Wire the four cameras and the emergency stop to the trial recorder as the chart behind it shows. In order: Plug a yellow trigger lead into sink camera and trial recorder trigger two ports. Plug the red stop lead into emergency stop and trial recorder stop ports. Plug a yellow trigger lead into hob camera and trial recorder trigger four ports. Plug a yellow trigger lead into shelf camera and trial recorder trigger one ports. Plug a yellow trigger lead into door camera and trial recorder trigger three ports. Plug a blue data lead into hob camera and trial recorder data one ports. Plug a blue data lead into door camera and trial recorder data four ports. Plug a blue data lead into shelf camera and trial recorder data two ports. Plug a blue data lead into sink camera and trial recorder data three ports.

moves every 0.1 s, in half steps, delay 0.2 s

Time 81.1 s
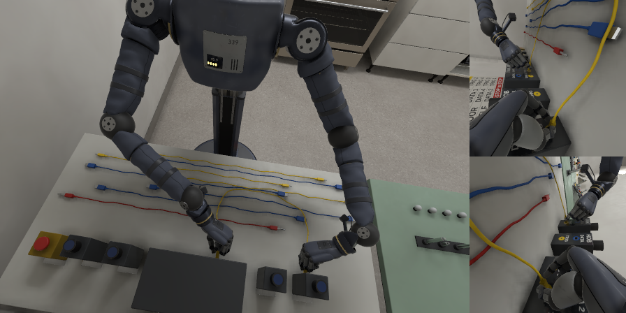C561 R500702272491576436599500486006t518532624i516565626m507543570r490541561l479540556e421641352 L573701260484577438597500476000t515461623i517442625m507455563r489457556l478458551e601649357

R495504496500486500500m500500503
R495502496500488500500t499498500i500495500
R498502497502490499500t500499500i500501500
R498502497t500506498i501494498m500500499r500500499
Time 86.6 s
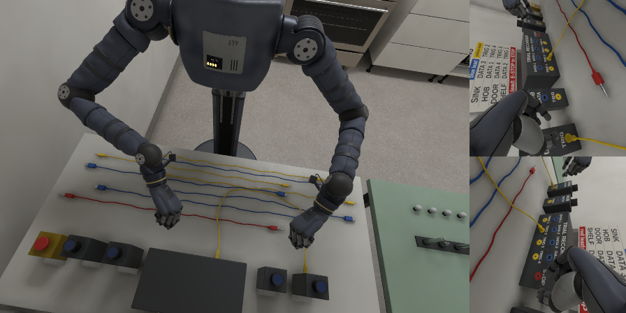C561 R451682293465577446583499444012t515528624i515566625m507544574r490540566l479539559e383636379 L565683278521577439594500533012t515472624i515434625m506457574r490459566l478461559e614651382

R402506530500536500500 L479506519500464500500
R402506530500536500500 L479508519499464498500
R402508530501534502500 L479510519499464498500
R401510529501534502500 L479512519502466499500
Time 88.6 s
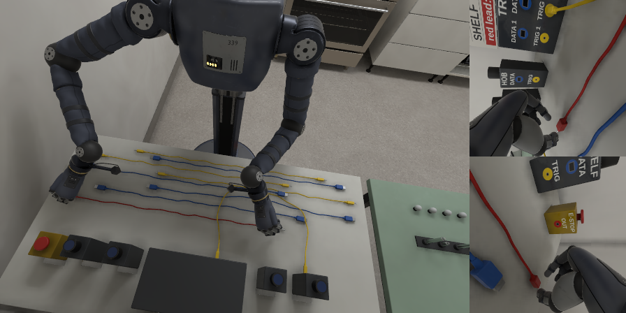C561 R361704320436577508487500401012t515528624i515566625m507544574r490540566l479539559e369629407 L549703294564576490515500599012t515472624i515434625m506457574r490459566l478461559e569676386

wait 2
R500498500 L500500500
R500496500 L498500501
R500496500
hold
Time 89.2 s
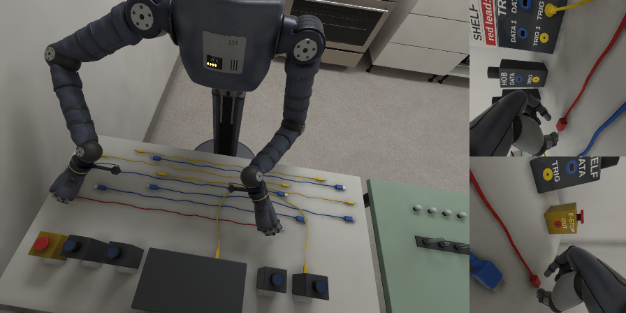C561 R361703320436577508488500401012t515528624i515566625m507544574r490540566l479539559e369628407 L549703294564576490515500599012t515472624i515434625m506457574r490459566l478461559e569676386

L500500500
hold
R500504500 L500506500t500497500i500501500
R500518500500502500500 L500518500500498500500t501492498i501506499m500500499r500500498l501500499
R500528500 L500526500500496500500t500498500i500501500m500500501r500500499l501500500
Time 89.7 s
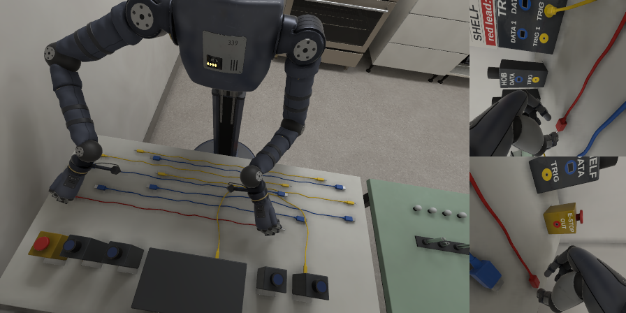C561 R361703320436577508487500401012t515528624i515566625m507544574r490540566l479539559e369628407 L548704294564576490515500599011t515472624i515434625m506457574r490459566l478461559e569676386

R500528500 L500528500t500502500
R501522502 L500522500m500500501r500500501l500500501
hold
hold
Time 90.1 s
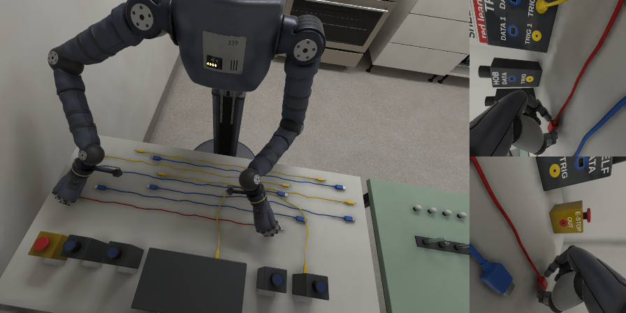C561 R361708320436577509486500401012t515528624i515566625m507544574r490540566l479539559e370631406 L548709294564576492513500599008t515470624i515436625m506457574r490459565l479461559e568676387

hold
Ri500499500
Rt501505500i501495500 Lt501496500i500503500
R500504500
Ri501494500 Li500504500
Rt500504500i500493500 Lt501496500i501504500
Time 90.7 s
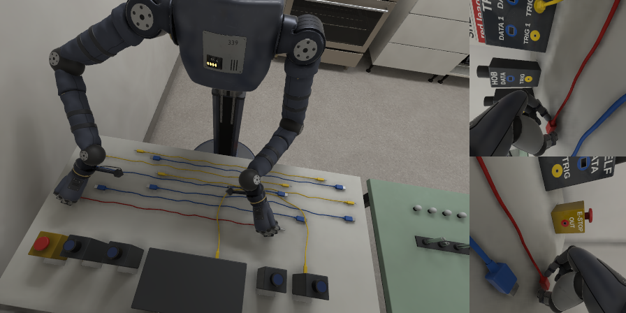C561 R361709320436577508487500401011t514528624i515566626m507544574r490540566l479539559e371632406 L548709294564576491513500599009t514470624i515436625m506457575r490459566l479461560e568676387

Rt500504500i501493499 Li501505500
Rt500504500i501492499 Lt501496500i501505500
Rt500504500i501491499 Lt500496500i501506500
Rt501505499i502491498m500500499 Lt500498499i500505498
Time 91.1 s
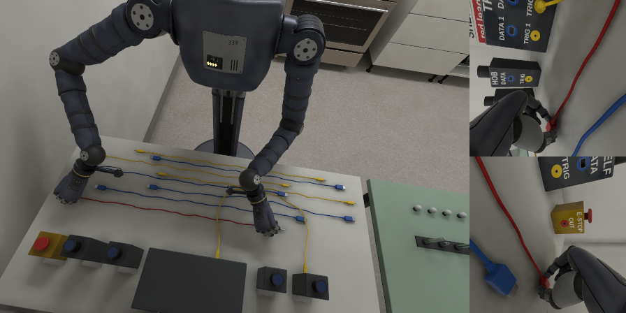C561 R361709319436576508487499401003t515534625i515561626m507544574r490540566l479539559e371632406 L548709294564576491513501599003t515466624i515438626m506457574r490459566l479461560e568676387

Rt501511496i502486495m500500497r500500497l500501498 Lt501492497i502510496m500500498r500500498l500500498
R498498501t502517493i504481492l500500497 L500494500t502486495i503516494m500500497r500500497l501500497
R500478503t502518493i504480492m500500497l501500497 L500472500t502482493i503518493m500500497
R500450500500498500500t502517494i503482493m500500497r500500497l501500498 L496440501t502485495i502515495m500500497r500500497l501499497
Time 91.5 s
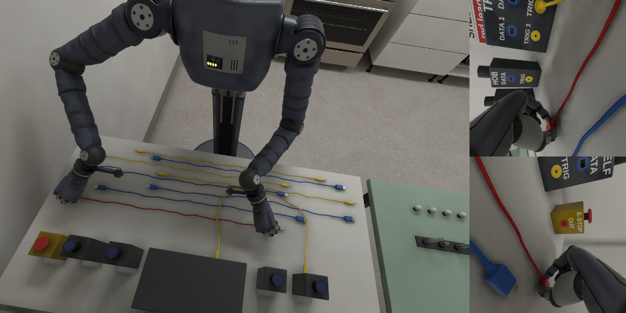C561 R361709319436577508487499401001t515535624i516559626m507544572r490541564l479539558e371632406 L548709294564576491513501599002t515465624i516441625m506457574r490459565l478461559e568676387

R502426499500494500500t501511497i500488496m500500497l501501498 L490416503500502500500t501490497i501509497m500500497r500500497e498494478
R506414501500488500500t502509498i500490497m500500497r500500497l500500498 L481402502500506500500t501493498i501507498m500500497l500500498e505490464
R508408501500480500500t502511497i501489497m500500497r500500497l500500498 L471398505502512499500t501491497i501509497m500500497r500500497l500500498e509486453
R510414500500472500500m500500497l500500498 L459402506502518499500t501489496i502511496m500500497l500500498e500488452
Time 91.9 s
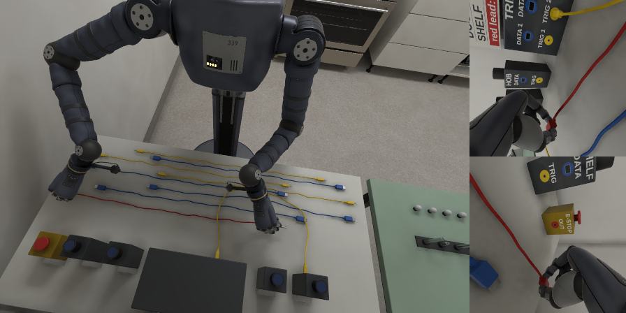C561 R361697320436577506490500401001t515535624i516558626m507544569r490540561l479540555e367623410 L546695294564577490514501599001t515465624i516441625m506456570r490459562l479460555e569675382

R510426497500468500500t502513496i502487496m500500497r499501497l500501498 L448406508500522500500t501487496i502513496m500500497r500499497l500499498e483490455
R510440497500466500500t502515495i503485494m500500497 L436412509500526500500t502485495i503514495m500500497r500499497l500499498e470490458
R510454497500466500500t502517494i503483493l500501499 L426420509500530500500t502486496i502513496m500500497l500499498e462488458
R511464494500466500500t503518494i503482493m500501498r500501499l500501499 L423430509500532500500t501493498i501507498m500500497r500499498e461486459
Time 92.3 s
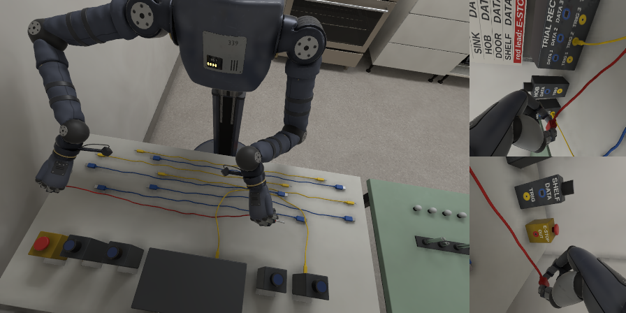C561 R364681319436576494508499400001t515535625i516559626m507544566r490541558l479540553e363613415 L538676295562576483526500596001t515465624i516441625m507456567r490459559l478460553e568673375

R509472493502466499500t502517494i502483494 L418442508503536500500m500499498l500499499
R508480494502466499500t503518493i503482493r500501499l500501499 L416454507503538500500r500499499
R508486494500466500500t503520493i503480492r500501499 L418464505500536500500r500499499
R507490492500466500500t502517494i503482493 L420474504498536501500
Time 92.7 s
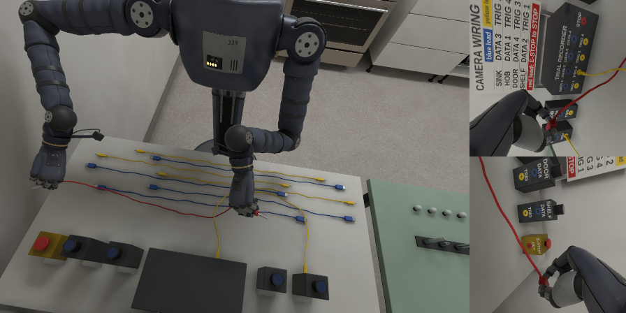C561 R366672317439576478534500406001t515535624i517558626m507545563r490542557l478541552e362604420 L521660297556576468549500587002t515465624i516440626m507456563r490458557l478459551e559670366

R507494492500466500500t501511497i500487496r500501499 L421484503498538501500
R505498491499468498500t501510497i500488496 L426492502501538502500t501491497i501510496e491488479
R507504489500468497500t501509498i501490497 L432498500501536502500t502489497i502512496e510480464
R507508489502468499500t502510497 L439504499500534500500t502486495i502514495e524474459
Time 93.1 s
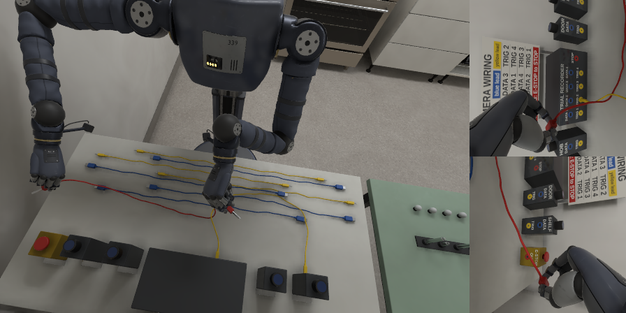C561 R368670315447576464557500418001t515535624i516559626m507545563r490543556l478542551e362600423 L503654297545576454572500570002t515465624i516440626m507455563r490457556l478458551e552668361

R504508489500470500500 L448510498501532502500t502484494i503515494e528474461
R503508490498474501500 L452512497501530502500t502482493i503517493e529474465
R504512492500474500500 L455516497501530502500t502483494e523480474
R503516490500472500500 L454522496501530502500e513490487
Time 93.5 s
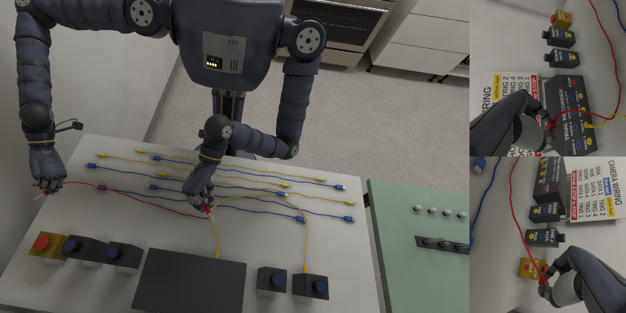C561 R369671312458577451576500435002t516535625i516559626m507545563r490543556l478542551e362601421 L487655296531576443588499547001t515464624i516441625m507455563r490457556l478458551e557661351

R503522488500468500500 L452528494500532503500
R503526485500466500500 L451536492501536502500
R505530484500466500500t500509497 L454546490501538502500
R502534483500466500500 L457554488498538501500
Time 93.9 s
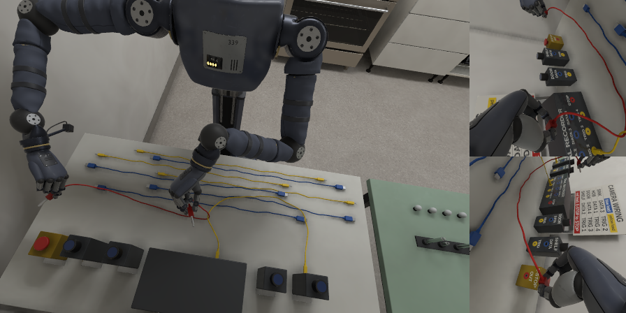C561 R370676309469577444588500452002t516535625i516559626m507545563r490543556l478542551e362607417 L475660295516576437597500524001t515464624i516441625m507455563r490457556l478458551e558659349

R501542482500466500500 L461564485498538501500
R500554480500466500500e516554449 L462578481501536502500
R500564477500472500500 L467590480501528502500
R500570474498486501500 L476594478501514502500
